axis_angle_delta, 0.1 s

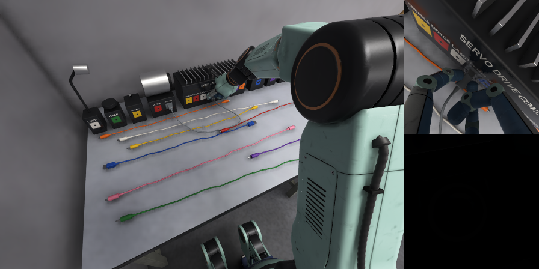R 636 -90 55, 60 19 -78, 33 -95 2, 17, tips 0 -22 146, -18 -10 96, -5 4 143. Base. Camera 89 181 466, 62 -24 -75, -37 -93 0

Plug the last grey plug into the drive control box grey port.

position: 0.2 0.0 -0.2; rotation: -0.23 0.34 -0.91 0.1; gripper: 0.2; thumb: 0.0 0.5 -0.1; index: 0.0 0.0 0.0; middle: 0.2 -0.6 -0.3
base: 0.0 0.0 0.0
